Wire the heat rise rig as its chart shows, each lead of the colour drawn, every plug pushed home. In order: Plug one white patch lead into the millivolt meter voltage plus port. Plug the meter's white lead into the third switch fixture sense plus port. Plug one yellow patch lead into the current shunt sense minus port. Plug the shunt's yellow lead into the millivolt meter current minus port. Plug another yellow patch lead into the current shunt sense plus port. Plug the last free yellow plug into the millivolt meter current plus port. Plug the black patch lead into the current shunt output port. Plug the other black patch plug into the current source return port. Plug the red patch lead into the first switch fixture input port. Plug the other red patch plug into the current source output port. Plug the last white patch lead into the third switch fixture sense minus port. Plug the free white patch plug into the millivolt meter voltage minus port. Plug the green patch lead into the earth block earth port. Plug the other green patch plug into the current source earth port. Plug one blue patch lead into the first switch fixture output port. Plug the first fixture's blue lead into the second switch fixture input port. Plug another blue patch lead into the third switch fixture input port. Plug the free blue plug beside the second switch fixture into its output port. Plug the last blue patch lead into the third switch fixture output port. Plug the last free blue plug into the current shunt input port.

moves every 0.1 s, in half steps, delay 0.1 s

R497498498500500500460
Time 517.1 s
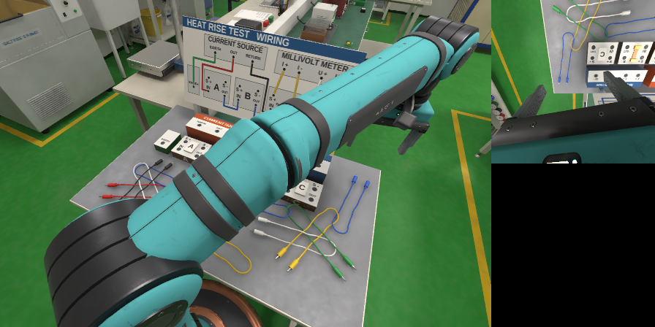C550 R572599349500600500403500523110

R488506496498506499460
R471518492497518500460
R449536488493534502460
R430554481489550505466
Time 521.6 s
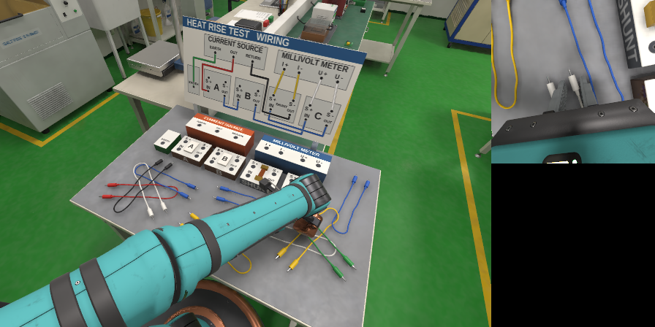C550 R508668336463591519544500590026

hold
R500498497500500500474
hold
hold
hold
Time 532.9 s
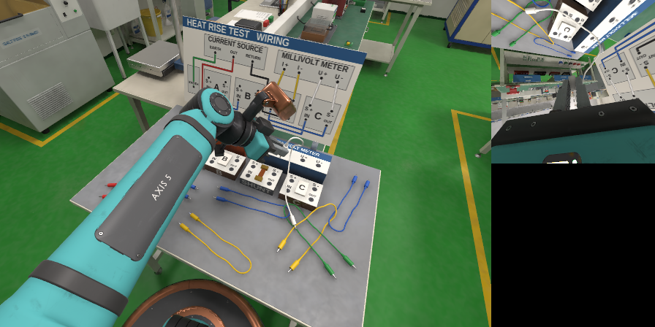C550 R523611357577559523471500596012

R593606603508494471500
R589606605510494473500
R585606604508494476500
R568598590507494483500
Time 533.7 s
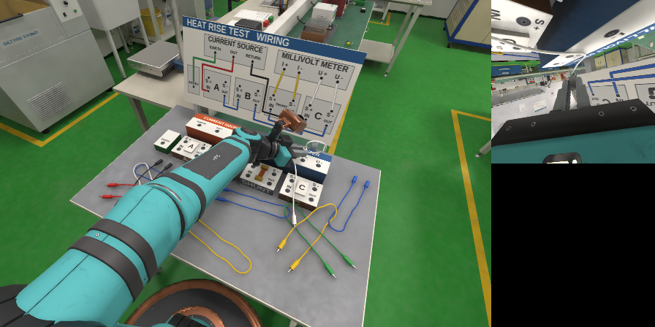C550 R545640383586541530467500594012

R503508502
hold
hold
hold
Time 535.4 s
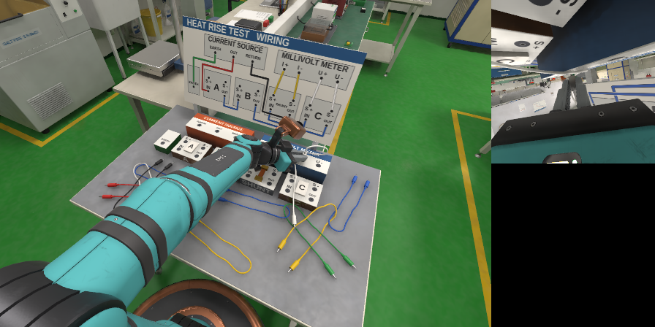C550 R545646384586541530467500594012

R500508497
R500516497
R500522497
R500526497
hold
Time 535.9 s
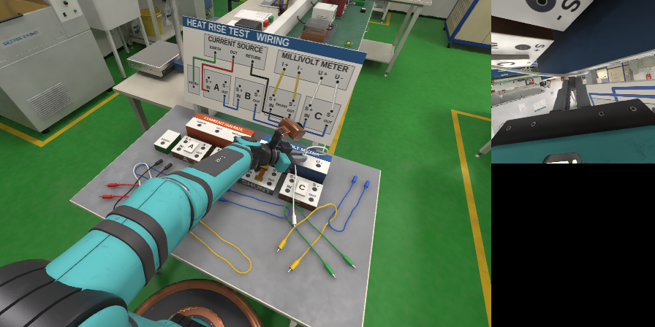C550 R545647384586540531467500594012

hold
R501508498
R501502498
R501500498
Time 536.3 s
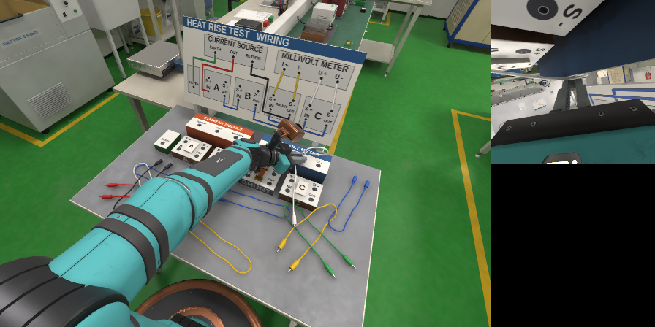C550 R545647384587539531467500594012

hold
hold
hold
R501500498500500503515
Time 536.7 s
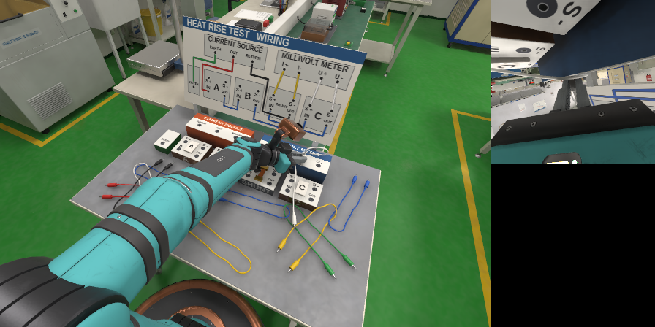C550 R546647384586541530467500594012

R501500498500500503514
hold
R500498497500500500500
R488490493
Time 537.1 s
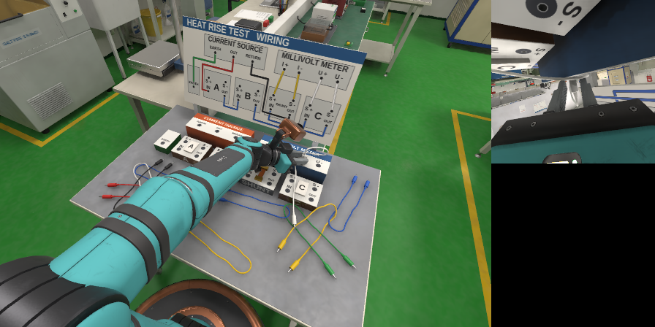C550 R546648384586542530467500594026

R465478487
R435458477
R403438466499500502500
R401426462495500514500
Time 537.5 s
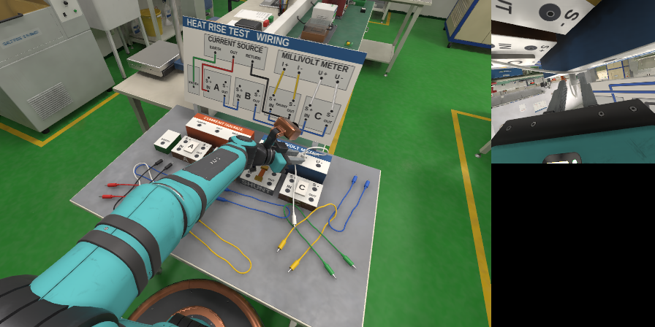C550 R538643381586541530467500594026

R421420462489498532500
R452418465482494549500
R477422461476488559500
R490426453474484563500
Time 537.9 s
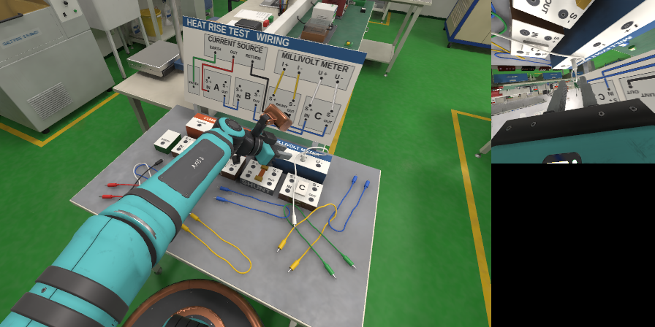C550 R528631375574561527465501594026

R501436441473480564500
R506450430473476564500
R512468419471472560500
R515488415470468558500
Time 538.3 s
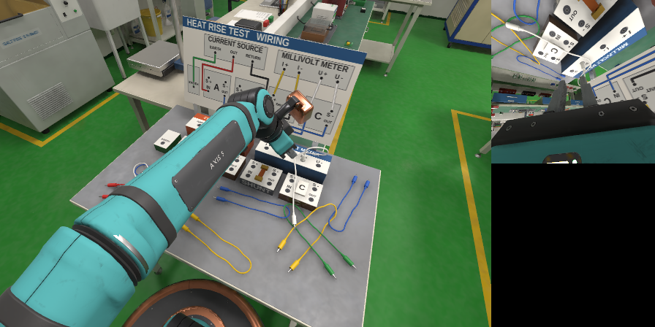C550 R528622364545586523454501589026

R518508414468462554500
R519528417466456550500
R519548423465450544500
R518566431466446537500
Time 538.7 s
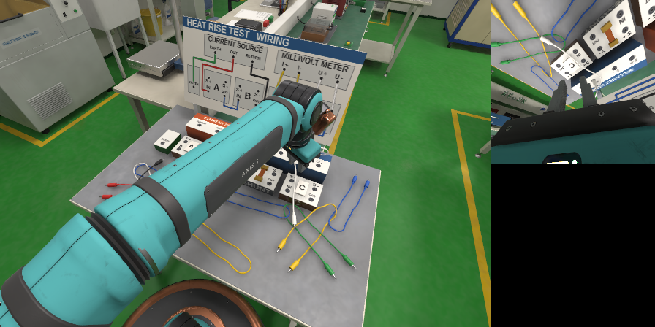C550 R531625351515598513435500576026

R516580440466442530500
R515592449469438522500
R513600455474434516500
R509604464479436512500
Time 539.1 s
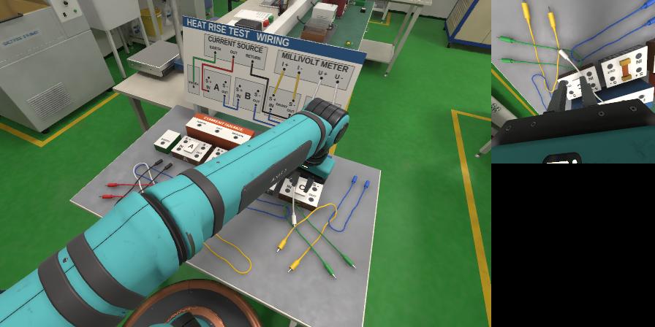C550 R534639343499600498413500549026

R507600473485448507500
R504590481490464503500
R503572490494480501500
R499550494
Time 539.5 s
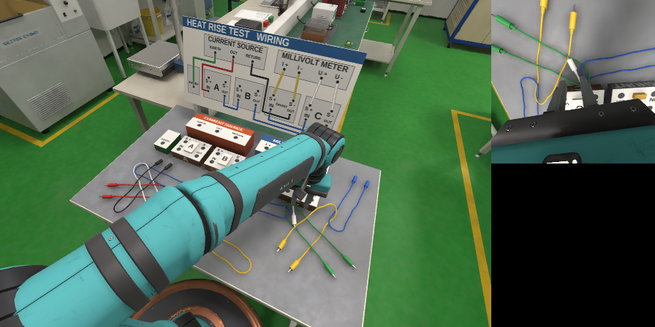C550 R535654339497600491404499527026

R497532498
hold
R498506499
hold
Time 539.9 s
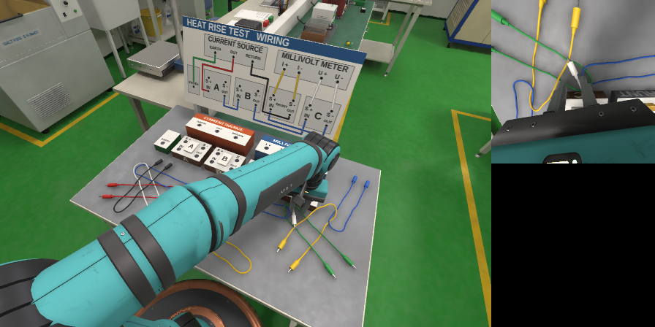C550 R535659339497599490403500526026

hold
hold
R498482499508496499500
R497462498518492496500
R497436498530484492500
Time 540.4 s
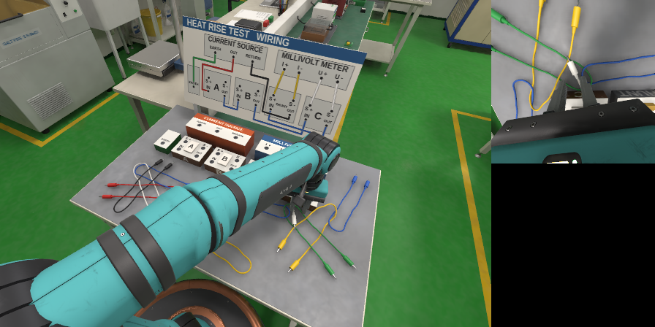C550 R535657339498600493403499524026

R494424498540480492500
R493448500546476491500
R490482500549476494500
R490522500544478495500
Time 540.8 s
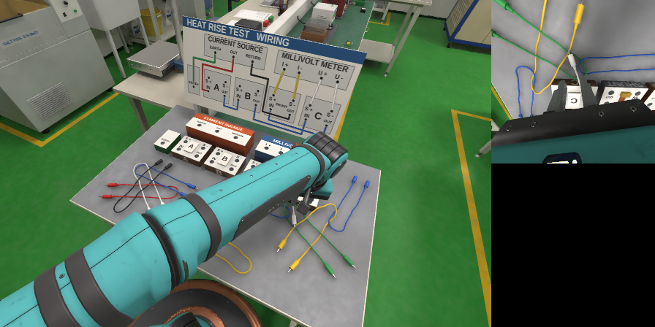C550 R534649339501599517401499512026

R492544501535482496500
R494548501522490497500
R496540499
R497526498506498499500
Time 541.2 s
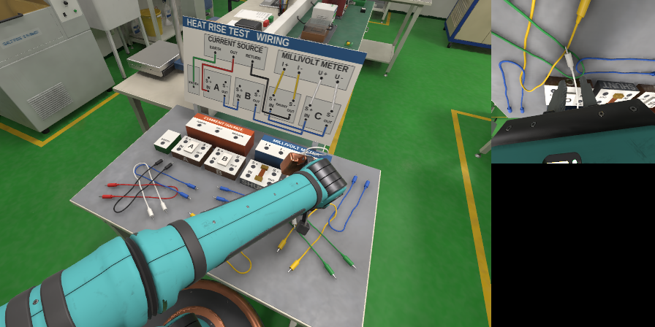C550 R533656340501595532400500504026

hold
hold
R498500499
hold
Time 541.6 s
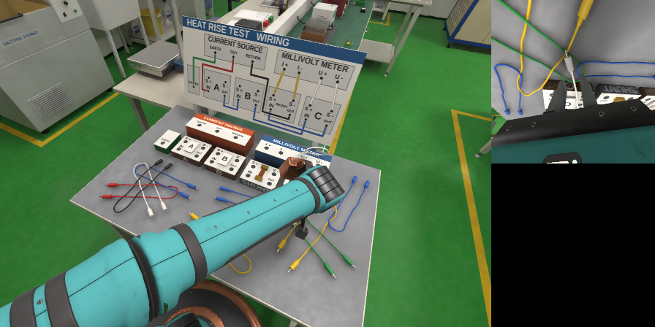C550 R533657340501594533400500504026

hold
R499518487503500500500
R500538476506500499500
R500548470
R500544473504500501500
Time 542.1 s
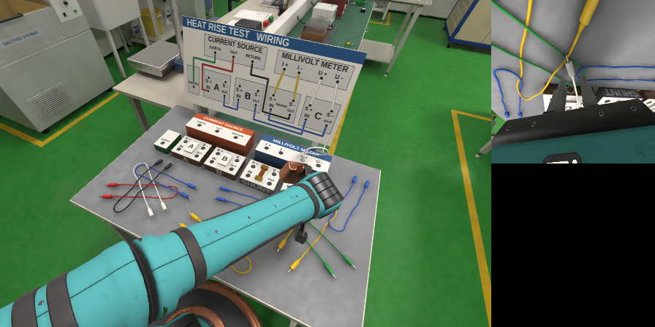C550 R533662337501594535400500504026

R499530482
R499520487
hold
hold
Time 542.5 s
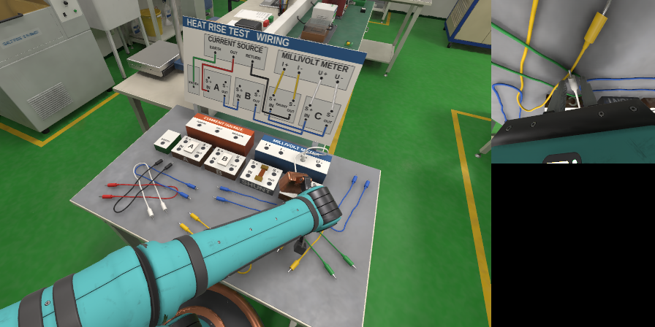C550 R533667335501593536400499503026

hold
hold
hold
hold
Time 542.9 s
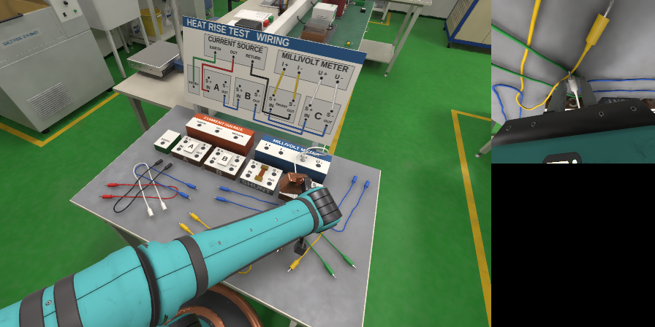C550 R533667335501593536400499503026

R498498499500500500474
hold
hold
hold
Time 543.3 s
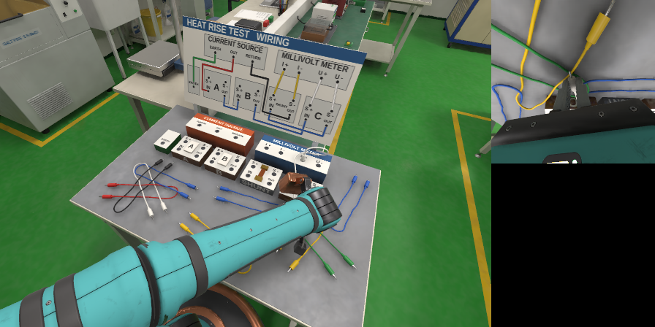C550 R533667335501593536400499504012

R500496497
R498482496
R497460498498504499500
R485434494496512499500
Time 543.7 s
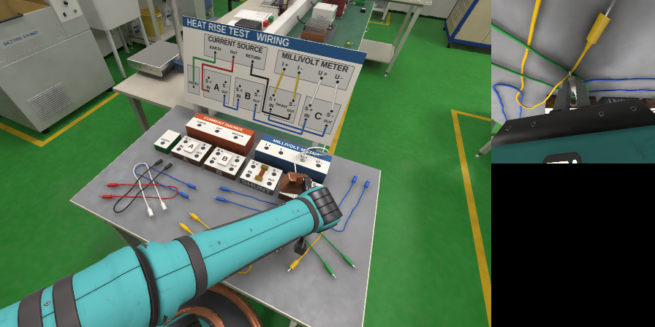C550 R533665334501593536400499504012

R471416489490524500500
R454424479486532502500
R443446476486534502500
R452472477489526502500
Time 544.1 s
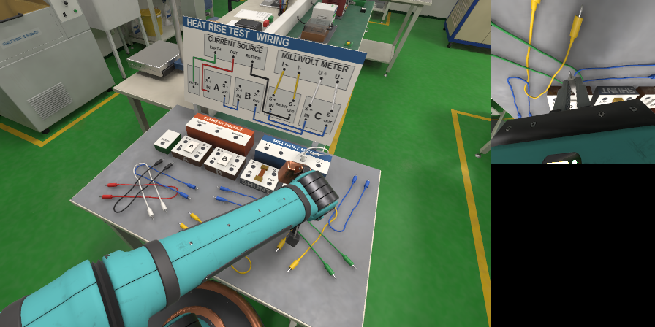C550 R527653332505596529402500519012

hold
R488494493
hold
hold
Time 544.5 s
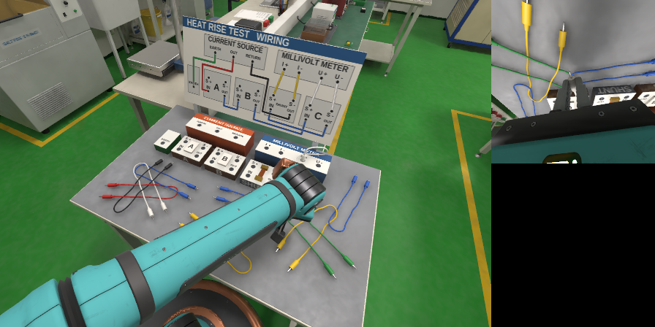C550 R524652331507596526403500525012

R500498497
R489502495497506500500
R463512483493518502500
R438528472488530503500
R422552465485538507500
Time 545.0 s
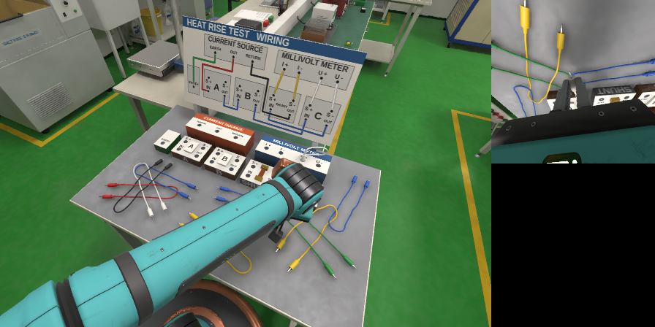C550 R521653330507597523405500530012

R425568467485538507500
R443574476488530506500
R465566484
R483548493
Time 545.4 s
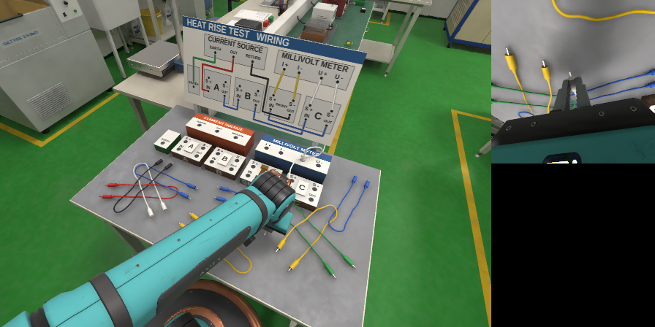C550 R510664325508599514412500548012

R492530497
hold
R498504499
hold
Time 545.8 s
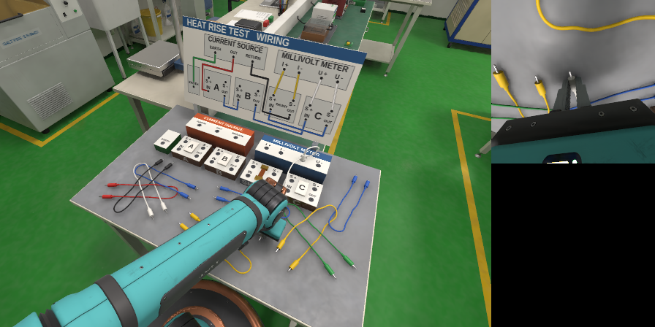C550 R508669325508599514413500550012

hold
hold
R500500497500500500515
R500500497500500500514
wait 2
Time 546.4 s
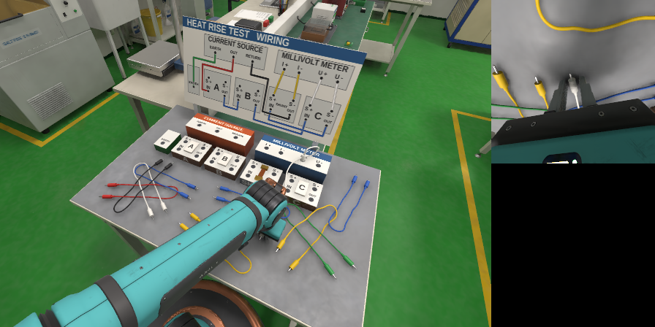C550 R508669325508599514413500550026

R498494499499500502500
R500484500492500504500
R500472500483500510500
R502464501470500518500
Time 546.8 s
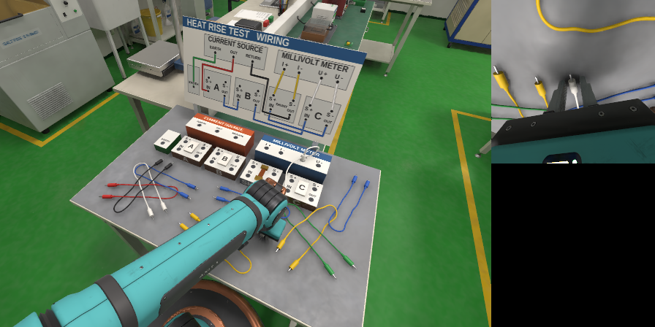C550 R508668324506599512413500550026

R502464504458500524500
R505464506450500528500
R506468509449500529500
R505472511454500526500
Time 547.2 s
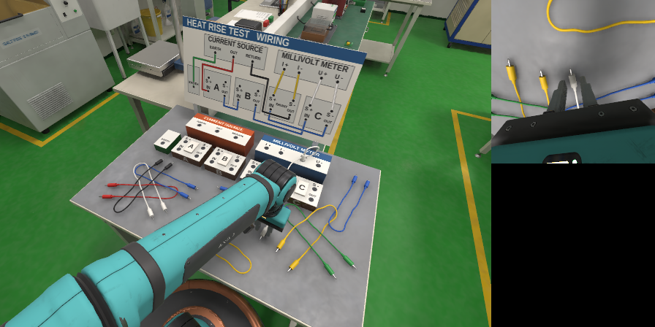C550 R509662325494599490413500550026

R505476511463500520500
R503478510475500514500
R501482508484500508500
R501486508
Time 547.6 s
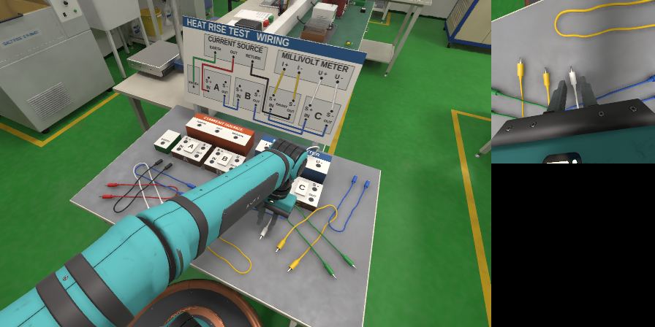C550 R509658327483594471413500550026

R499490504
hold
hold
hold
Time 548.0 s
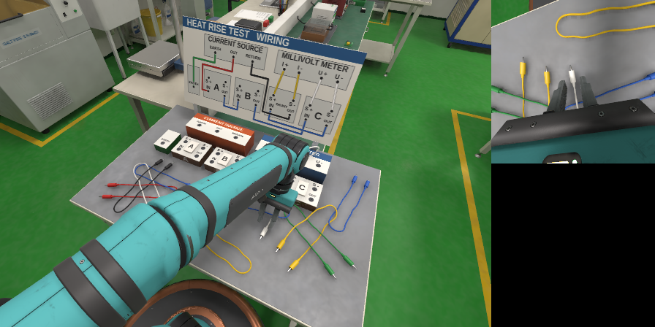C550 R510657328482593468413500550026

R496480492500490500500
R490460483500478500500
R482434470499460502500
R477426463499448502500
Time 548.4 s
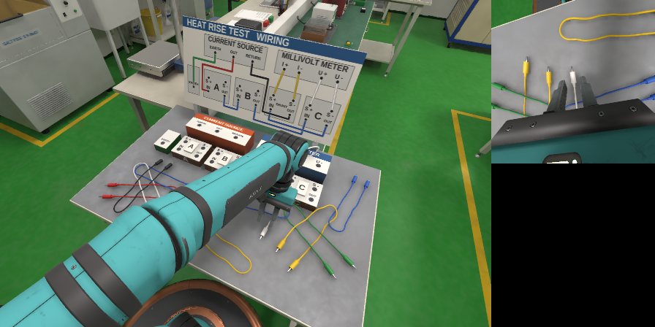C550 R508652326485593467409500541026

R481464481499438502500
R489514505497438500500
R503554527497444500500
R510566537497456500500
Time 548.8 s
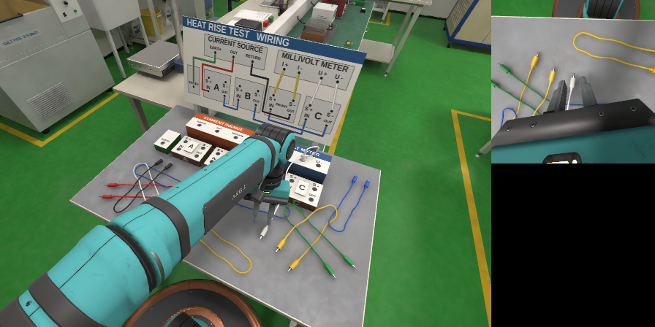C550 R506651325497593462400500508026

R512554534500472500500
R511540525
R507524515
R504512508
